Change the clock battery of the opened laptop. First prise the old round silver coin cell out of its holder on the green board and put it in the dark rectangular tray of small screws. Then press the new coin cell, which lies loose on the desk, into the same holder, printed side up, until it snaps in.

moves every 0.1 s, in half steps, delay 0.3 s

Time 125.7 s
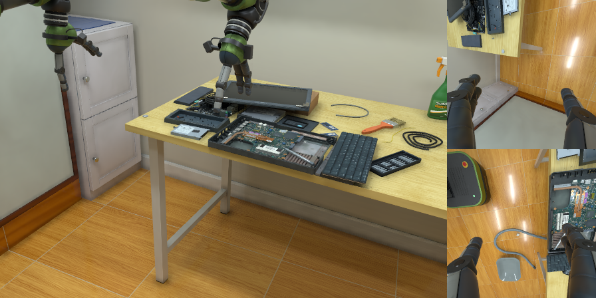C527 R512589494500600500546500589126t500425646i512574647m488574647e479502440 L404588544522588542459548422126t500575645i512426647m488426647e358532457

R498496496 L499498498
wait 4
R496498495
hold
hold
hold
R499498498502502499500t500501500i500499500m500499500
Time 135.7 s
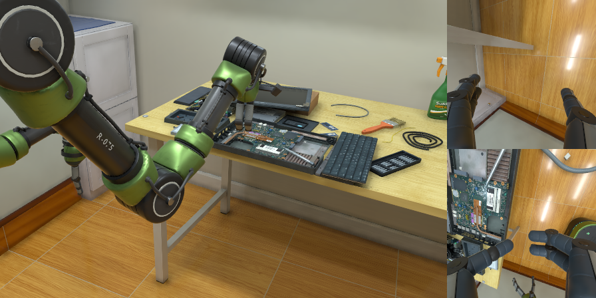C527 R523609501504597523484523404022t500480629i512518630m488518630e473609417 L404675544522588542459548422126t500575645i512426647m488426647e358619457

Re510516513 L500530500e502528504
Re510514513 L500526500e501526502
R497500499e507512512 L499522498e501522502
Re506512510 L499520498e501520502
L499518498e501516502
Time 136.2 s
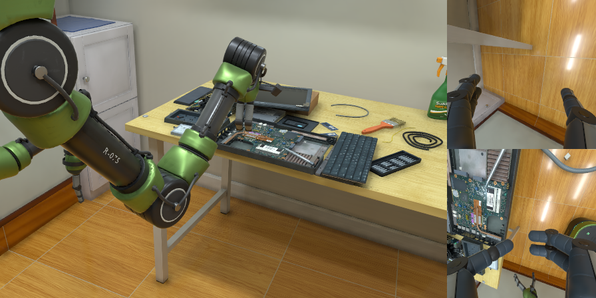C527 R523609501504597523484523404022t500480629i512518630m488518630e476614420 L403683544522588542459548422126t500575645i512426647m488426647e358627457

L499514498e501514502
L499510498e501510502
R499500498 L499508498e501508502
hold
hold
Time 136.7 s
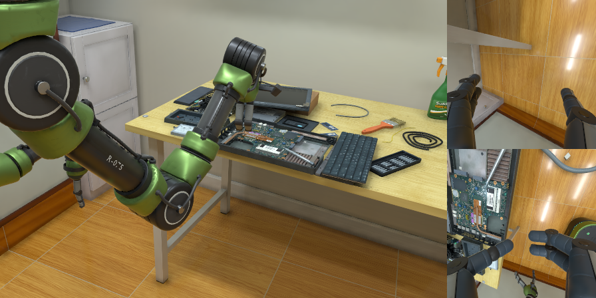C527 R523609501504597523484523404022t500480629i512518630m488518630e477617422 L403687544522588542459548422126t500575645i512426647m488426647e358631457

hold
hold
L498502501
R497498499e502502506 L498504501e502504504
Re505504507 L498510501e501510502
Re506508510 L499514498e501516502
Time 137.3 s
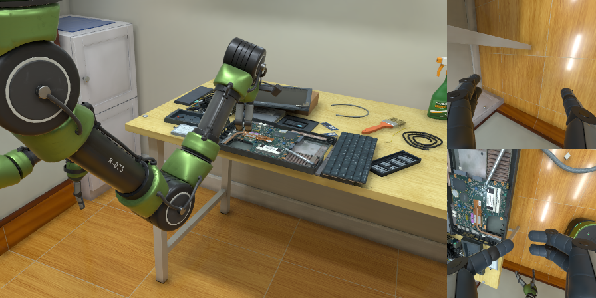C527 R523609501504597523484523404022t500480629i512518630m488518630e478617422 L403688544522588542459548422126t500575645i512426647m488426647e358632457

R499496498e509510511 L499520498e501520502
Re510512513 L499524498e501526502
Re510514515 L499530498e501530502
Re513516516 L499534498e501534502
Re515518520 L499538498e501538502
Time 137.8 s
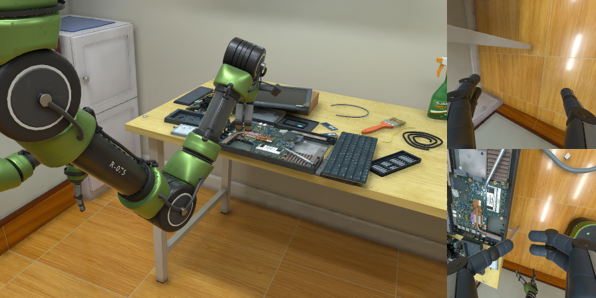C527 R523609501504597523484523404022t500480629i512518630m488518630e479619423 L403691544522588542459548422126t500575645i512426647m488426647e358634457

Re515520522 L500542500e501542502
Re516520524 L500544500e501546502
Re518520523 L500546500e501550502
Re519520525 L499550498e501552502
Re519520525 L499552498e501552502
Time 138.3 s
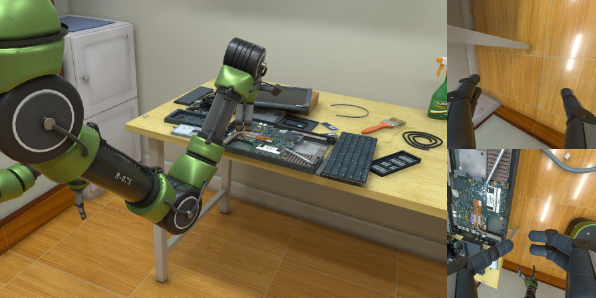C527 R523609501504597523484523404022t500480629i512518630m488518630e482624427 L403700544522588542459548422126t500575645i512426647m488426647e358644457

Re519520525 L499556498e501552502
Re519518525 L498556501e501552502
Re519518525 L498556501e501552502
Re518518523 L498556501e501552502
Re516516524 L499556498e501552502
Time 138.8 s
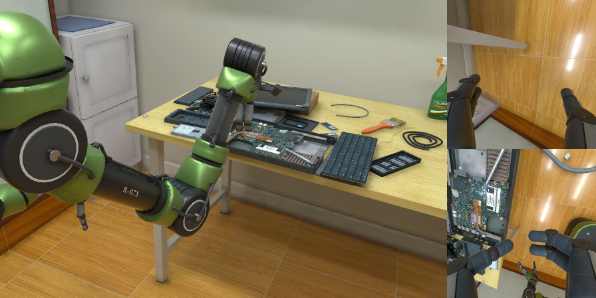C527 R523609501504597523484523404022t500480629i512518630m488518630e485627431 L403711544522588542459548422126t500575645i512426647m488426647e358653457

Re515516522 L499556498e501552502
Re515514522 L499554498e501552502
Re515514522 L500552500e501552502
Re515514522 L500550500e501552502
Re515514520 L500548500e501552502
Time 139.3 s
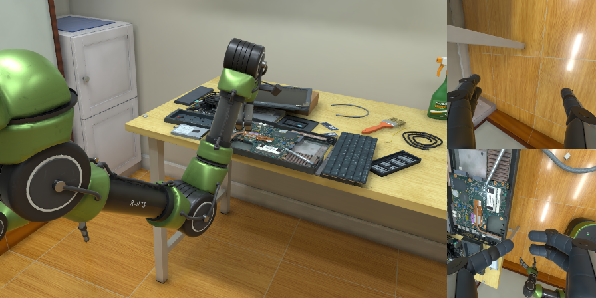C527 R523609501504597523484523404022t500480629i512518630m488518630e489631435 L403723544522588542459548422126t500575645i512426647m488426647e358664457

Re515512520 L499544498e501552502
Re514512518 L499540498e501552502
Re511510517 L499536498e501546502
R499500498e508508514 L500532500e501538502
Re506506510 L500528500e501528502
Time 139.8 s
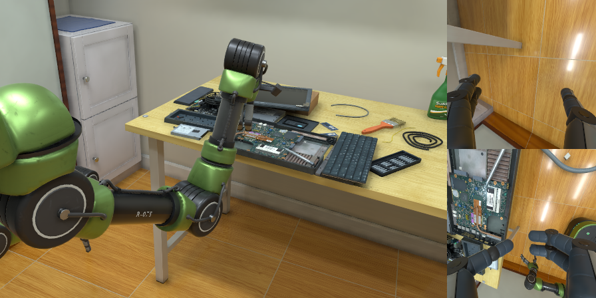C527 R523609500504597523484523404022t500480629i512518630m488518630e493635440 L403734544522588542459548422126t500575645i512426647m488426647e358678457

Re503506507 L500524500e501522502
L499520498e501518502
L499514498e501514502
hold
hold
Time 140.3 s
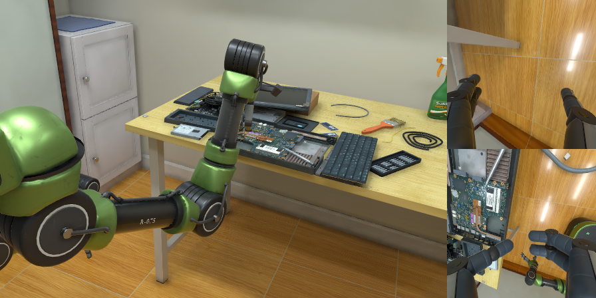C527 R523609500504597523484523404022t500480629i512518630m488518630e494636442 L404740544522588542459548422126t500575645i512426647m488426647e358684457

hold
hold
R506522515492504501500
R513546532486506502500
R522574554478510505500 L498500501
R526590565474512504500
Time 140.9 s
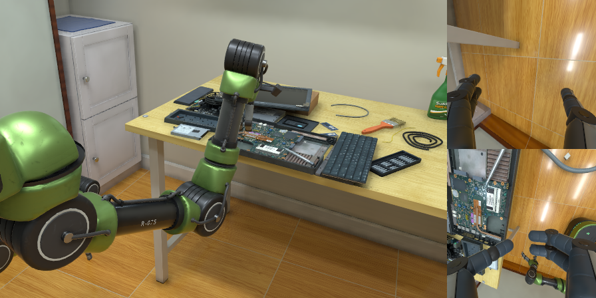C527 R523609501504597523484523404022t500480629i512518630m488518630e495636443 L403741544522588542459548422126t500575645i512426647m488426647e358685457

R526592559478512505500
R520582544486508502500
R514566529
R509550518497502499500
R505534511
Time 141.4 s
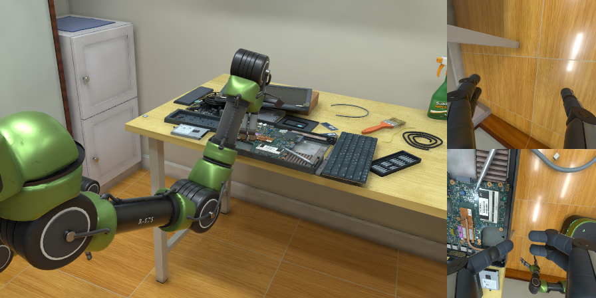C527 R528625511501600507476507403022t500480629i512518630m488518630e490637446 L403741544522588542459548422126t500575645i512426647m488426647e358685457

R502520506
R501510502
hold
hold
hold
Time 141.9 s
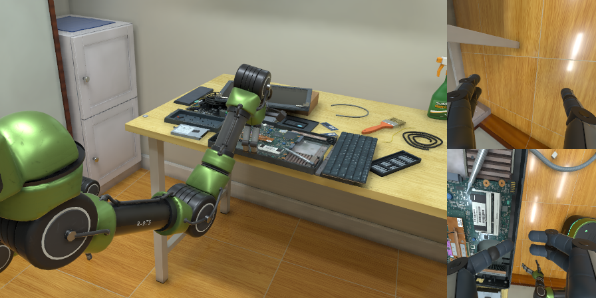C527 R530634515501600505475505403022t500480629i512518630m488518630e489640445 L403741544522588542459548422126t500575645i512426647m488426647e358685457

R497500499
R499502503
R502506504
R503508507
R503510507
R503510507
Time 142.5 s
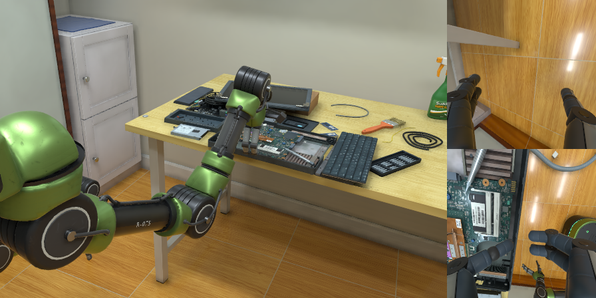C527 R530635515501600505475505403022t500480629i512518630m488518630e489640445 L403741544522588542459548422126t500575645i512426647m488426647e358685457

R502510504
R501510502
R500512500
R499512498
R499512498
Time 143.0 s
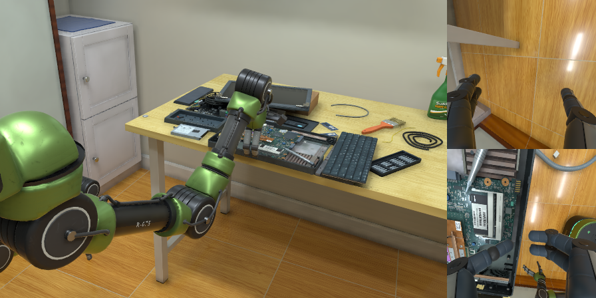C527 R531638517501600505475505403022t500480629i512518630m488518630e489640445 L403741544522588542459548422126t500575645i512426647m488426647e358685457

R499510498
R499510498
R499510498
R497510499
R497510499
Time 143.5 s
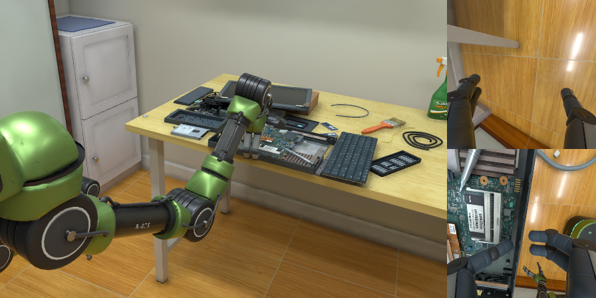C527 R531640517501600505475505403022t500480629i512518630m488518630e488642444 L403741544522588542459548422126t500575645i512426647m488426647e358685457

R499498498t500500501
hold
hold
Rt500500501
hold
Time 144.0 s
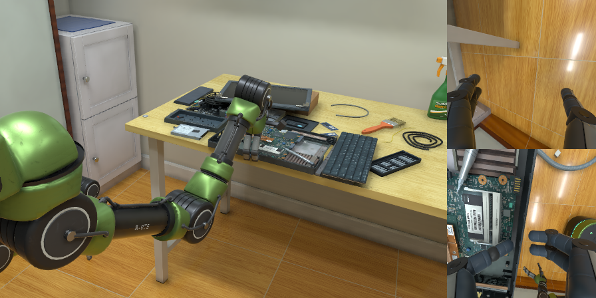C527 R531641517501600505475505403021t500480629i512518630m488518630e488643444 L403741544522588542459548422126t500575645i512426647m488426647e358685457

hold
R497498497
R495498493
R492498486
R488498477
R483498468
R480498461
R478498455
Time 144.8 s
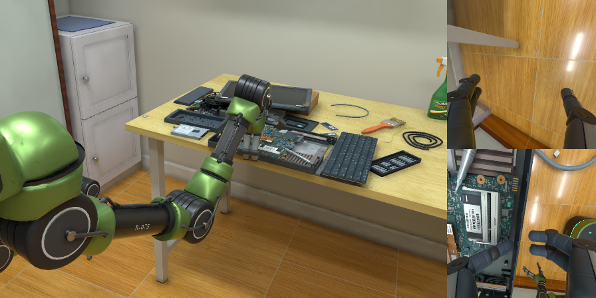C527 R530641515501600505475505403021t500480630i512518630m488518630e488644443 L403741544522588542459548422126t500575645i512426647m488426647e358685457

R478498455
R477498453500498500500t500501499
R478498455
R479498459
R481498464
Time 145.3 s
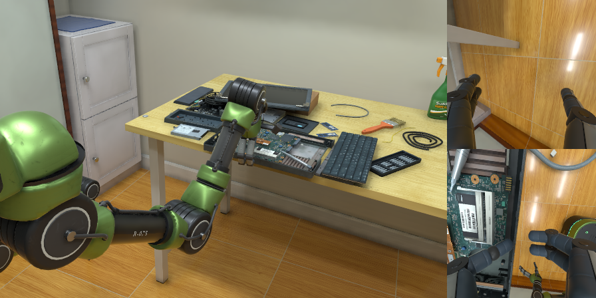C527 R526641508501600505475505403022t500479630i512518630m488518630e487649440 L403741544522588542459548422126t500575645i512426647m488426647e358685457

R484498470
R488498477t500502499
R491498484
hold
R497490499
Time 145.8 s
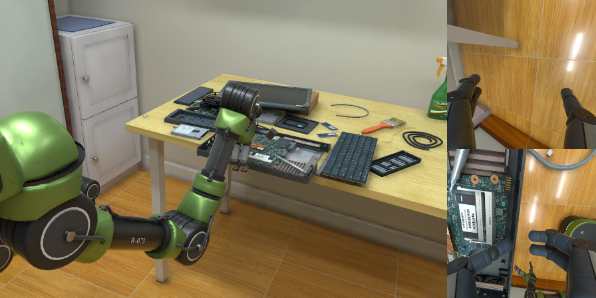C527 R522641500502600505476505403022t500479630i512518630m488518630e485654437 L403741544522588542459548422126t500575645i512426647m488426647e358685457

R502480504
R502480504
Rt500499500
hold
hold
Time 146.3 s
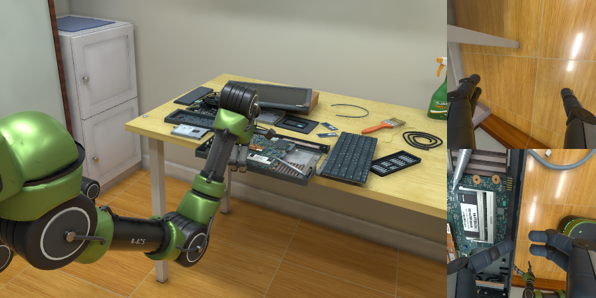C527 R521639499501600505476505403021t500481629i512518630m488518630e486652438 L403741544522588542459548422126t500575645i512426647m488426647e358685457

R502476506t500504500i500496500m500496500
R509458518500502500500
R526456548502504499500t500504500i500496500m500496500
R543468575i500499500m500499500
R555482594502506499500t500506497i500496498m500496498
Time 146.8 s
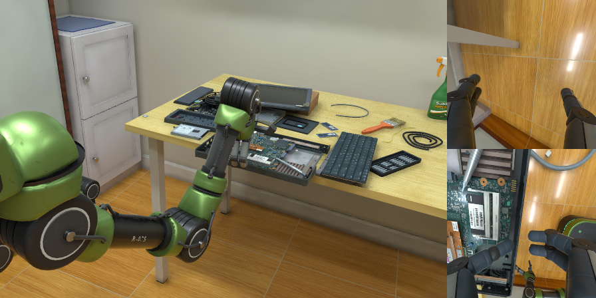C527 R522635500501600505476505403016t500483629i512516630m488516630e487650439 L403741544522588542459548422126t500575645i512426647m488426647e358685457

R561490603502506499500t500501500i500499500m500499500
R560492605504506498500t500504498i500496499m500496499
R560494605504506498500t500498502i500501501m500501501
R560494605506506498500
R559496603505506496500
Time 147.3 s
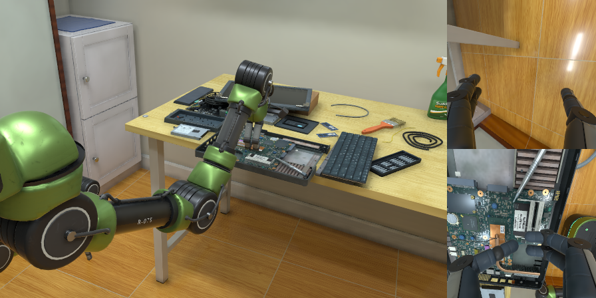C527 R532631517501600505472505404009t500487628i512513630m488513630e490638446 L403741544522588542459548422126t500575645i512426647m488426647e358685457

R550510587505506496500
R538524567
R524532544
R516530528
R509524518
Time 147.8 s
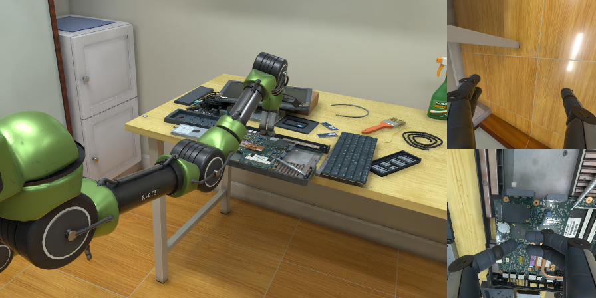C527 R544632538502600506468506405011t500485629i512514630m488514630e493614453 L403741544522588542459548422126t500575645i512426647m488426647e358685457

R506516510
R502508506
R500504500
hold
hold
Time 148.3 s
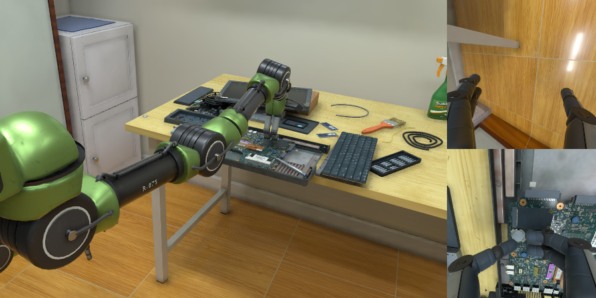C527 R548637544502600507468507406011t500485630i512514630m488514630e493605454 L403741544522588542459548422126t500575645i512426647m488426647e358685457

hold
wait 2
R496500500
R494500500
R493502503
R494502500
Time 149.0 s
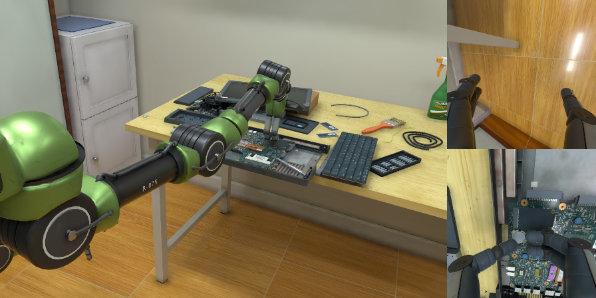C527 R548638544503600507468508406011t500485630i512514630m488514630e493605454 L403741544522588542459548422126t500575645i512426647m488426647e358685457

R496504500
hold
R497504497
hold
R498502496
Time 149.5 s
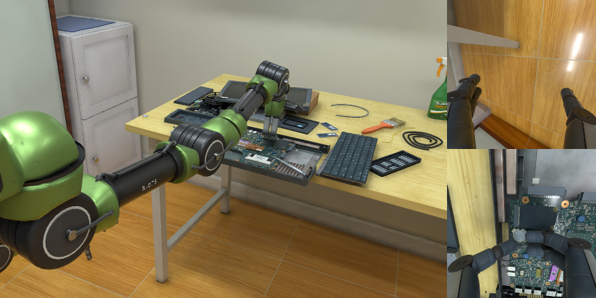C527 R547639545503600507468508406011t500485630i512514630m488514630e493605454 L403741544522588542459548422126t500575645i512426647m488426647e358685457

R498502496
R498502496
R498504496
hold
R497502499
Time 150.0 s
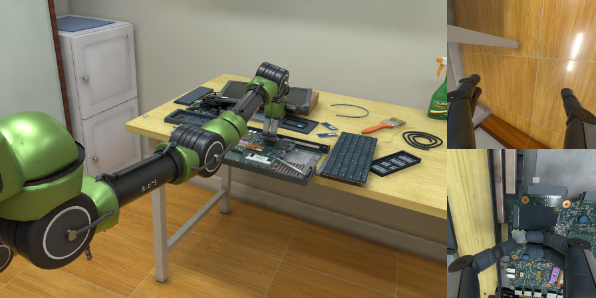C527 R547640545503600507468508406011t500485630i512514630m488514630e493606454 L403741544522588542459548422126t500575645i512426647m488426647e358685457

R497502499
R497504497
hold
R498498496
hold
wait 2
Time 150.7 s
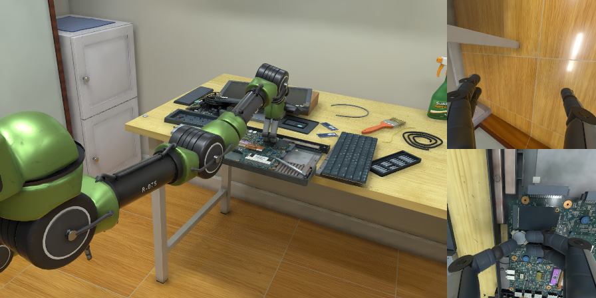C527 R547640545503600507468508406011t500485629i512514630m488514630e493607454 L403741544522588542459548422126t500575645i512426647m488426647e358685457

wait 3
R497500497
hold
R497502497t500499501
hold
R497502499499500503500
hold
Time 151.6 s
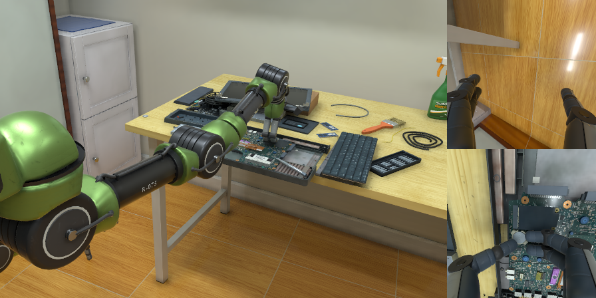C527 R547640545503600507468508406011t500485629i512514630m488514630e493607454 L403741544522588542459548422126t500575645i512426647m488426647e358685457

hold
R498502496500500500500t500499501
hold
hold
hold
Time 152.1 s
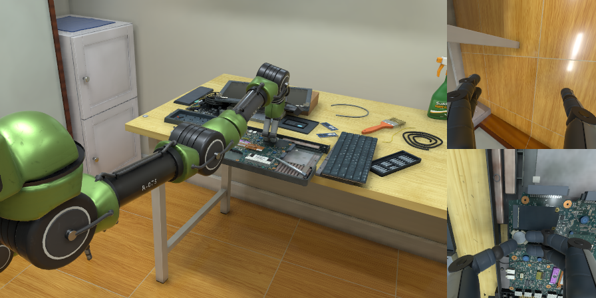C527 R547640545502600507468507406011t500486629i512514630m488514630e493605454 L403741544522588542459548422126t500575645i512426647m488426647e358685457

Rt500505500i500495500m500495500
hold
Rt500502500
Rt500500499i500500499m500495500
R497504497i500500499m500495500
hold
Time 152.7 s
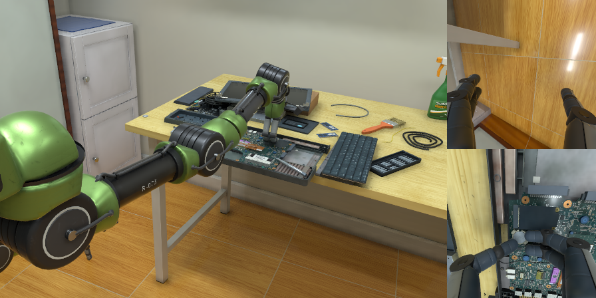C527 R547640545502600507468508406008t500486630i512513631m488511630e493605454 L403741544522588542459548422126t500575645i512426647m488426647e358685457

Rt500503499i500497500m500501500
Rt500505498i500496499m500501499
hold
R498502496i500496498
R498502496502500499500
R498502496504500500500
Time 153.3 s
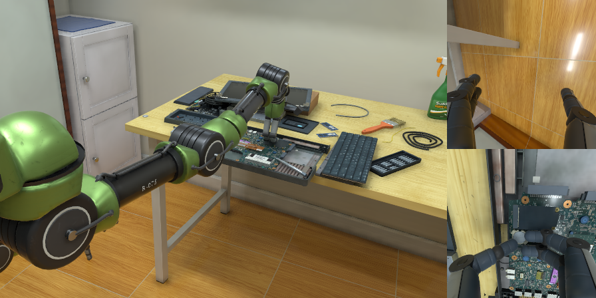C527 R547640545502600507468507406006t500486630i512513631m488506629e493605454 L403741544522588542459548422126t500575645i512426647m488426647e358685457

R498502496509500501500
R498502496510500503500
R498500496509500501500
hold
hold
hold
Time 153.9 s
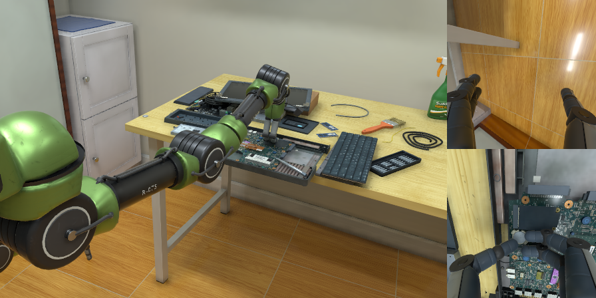C527 R547640545502599512468511406006t500486630i512513630m488506629e493611453 L403741544522588542459548422126t500575645i512426647m488426647e358685457

hold
R498500496503500501500
R498500496504500500500
R498500496507500501500
hold
R499500498504500500500
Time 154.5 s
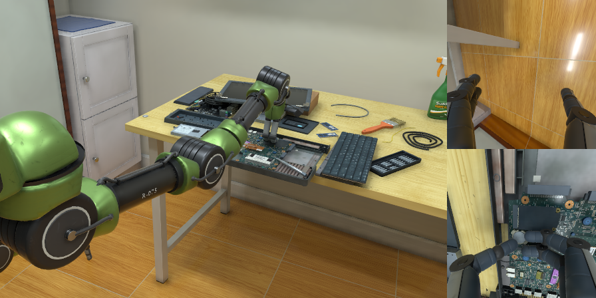C527 R547640545502599513468513406006t500486630i512513630m488506629e493613453 L403741544522588542459548422126t500575645i512426647m488426647e358685457

hold
hold
hold
Rt500503499i500498500
R497500499500500500500t500499500i500499500
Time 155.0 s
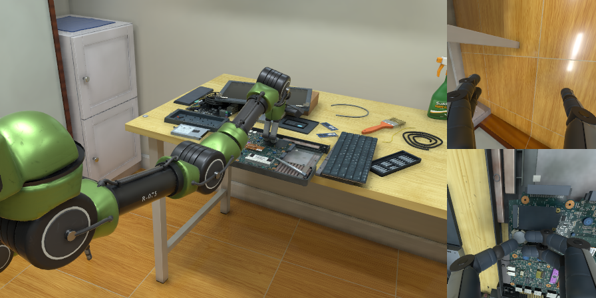C527 R547640545501599516468516407006t500486630i512513630m488506629e493615452 L403741544522588542459548422126t500575645i512426647m488426647e358685457

R497498499491500499500t500498500i500502500m500502500
R497498499482498499500
R497496499482498499500m500502500
hold
Ri500499500m500504500
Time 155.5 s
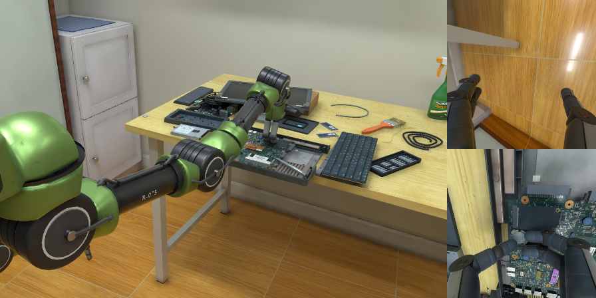C527 R547640545501599512468511406008t500485630i512513630m488507629e493611453 L403741544522588542459548422126t500575645i512426647m488426647e358685457

R498498496499500498500t500501500i500499500m500505501
hold
R497498497
hold
hold
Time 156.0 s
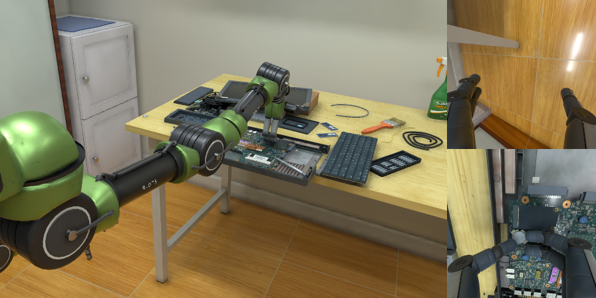C527 R547640545502600507468507405011t500485630i512514630m488512630e493605454 L403741544522588542459548422126t500575645i512426647m488426647e358685457

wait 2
R497500497
R497502497
hold
R499502498
R499504498
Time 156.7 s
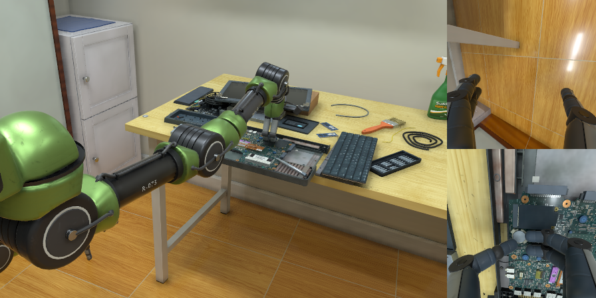C527 R547640545502600507468507405011t500485630i512514630m488513630e493606454 L403741544522588542459548422126t500575645i512426647m488426647e358685457

hold
R498506496t500499500
R498508496
R498498496
hold
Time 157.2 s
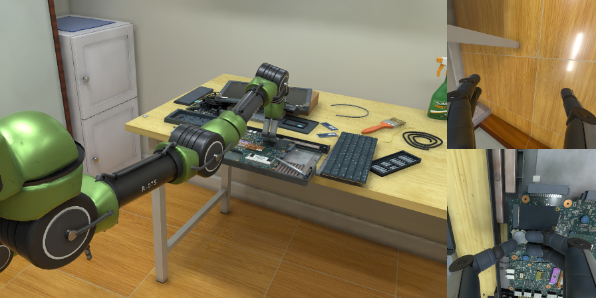C527 R547640545503600507468507405010t500486629i512514630m488513630e493606454 L403741544522588542459548422126t500575645i512426647m488426647e358685457

Rt500499501
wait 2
Rt500499501
hold
R497500497
R497502497
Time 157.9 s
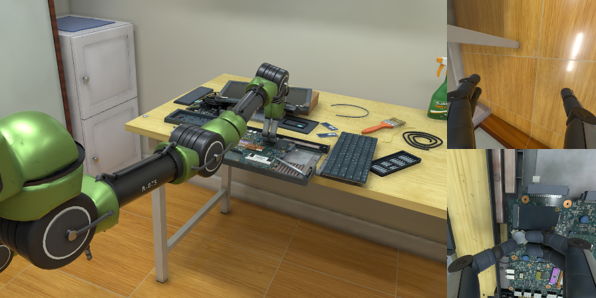C527 R547640545502600507468507405011t500485629i512513630m488513630e493606454 L403741544522588542459548422126t500575645i512426647m488426647e358685457

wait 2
Rt500504500i500496500m500497500
Rt500505500i500495500m500496500
Rt500500499m500496500
Rt500499499i500500499m500496500
Rm500496500
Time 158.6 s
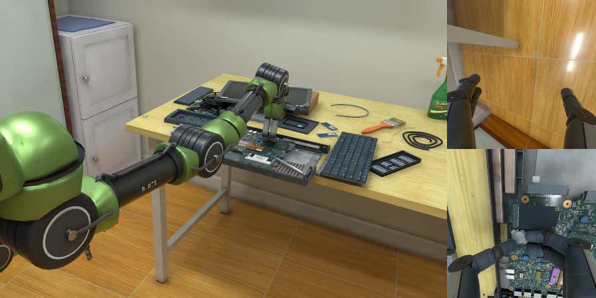C527 R547640545503600507468507405009t500486630i512513631m488512630e493606454 L403741544522588542459548422126t500575645i512426647m488426647e358685457

Rm500496501
Rt500501500i500499500m500501500
Rt500503499i500497499m500500499
hold
hold
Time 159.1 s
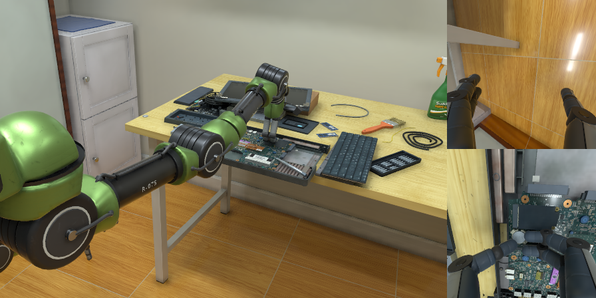C527 R547640545503600507468507405007t500485629i512512630m488507630e493606454 L403741544522588542459548422126t500575645i512426647m488426647e358685457

R498500496
R498498496
R498494496
R498488496
R498482496
R497476497
R497472497
R497470499
R499472498
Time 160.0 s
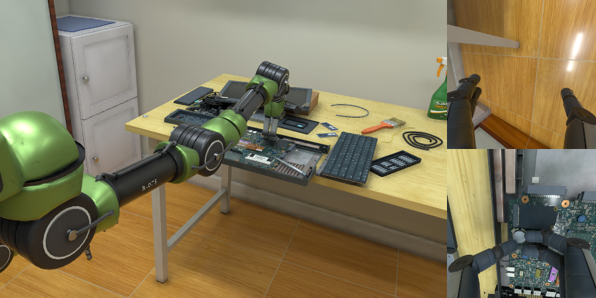C527 R547638544502600507468507405007t500486629i512513631m488507630e493605454 L403741544522588542459548422126t500575645i512426647m488426647e358685457

R498480496
hold
hold
hold
R477488507
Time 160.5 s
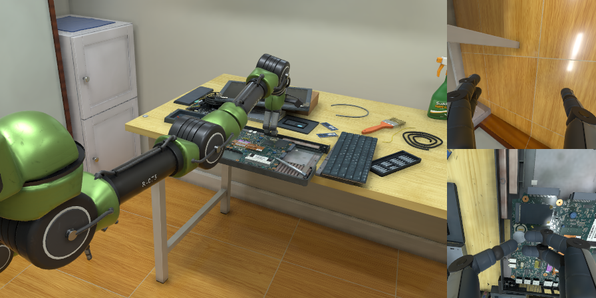C527 R547634545502600507468507405007t500486629i512513631m488507630e493601454 L403741544522588542459548422126t500575645i512426647m488426647e358685457

R456478520
R431476539504496500500
R413480552508490499500
R404492561512484497500
R399498565516482498500
R400502567516480498500
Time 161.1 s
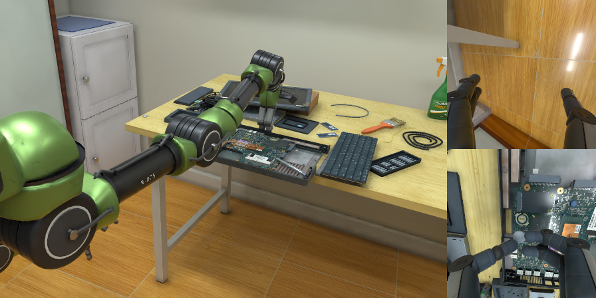C527 R541631548502600507469508405007t500486629i512513631m488507630e490600456 L403741544522588542459548422126t500575645i512426647m488426647e358685457

R401502566516480498500
R401502566516480498500
R400504567516480498500
R400504568516480498500
R403506565516480498500
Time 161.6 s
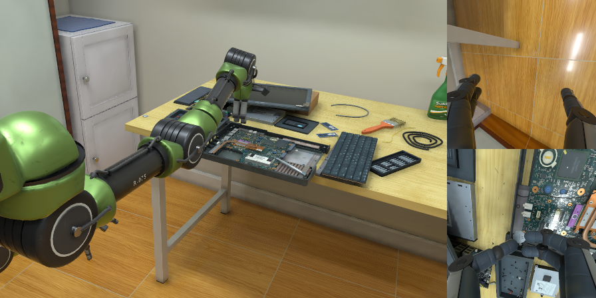C527 R521630562503598518481518403007t500486629i512513631m488507630e481606461 L403741544522588542459548422126t500575645i512426647m488426647e358685457

R418516553514484498500
R436528539
R460536523
R474536511
R488534503i500496498
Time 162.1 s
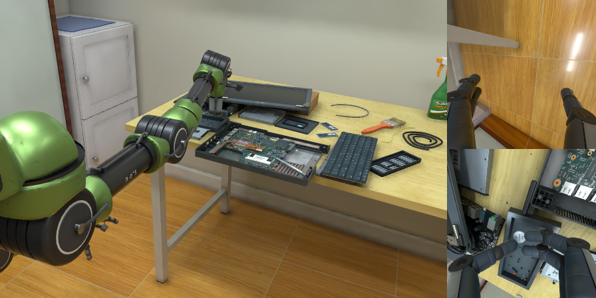C527 R501632577501596529496529404007t500486629i512513631m488507630e472605465 L403741544522588542459548422126t500575645i512426647m488426647e358685457

R493528499
R497520497
R498512496
hold
hold
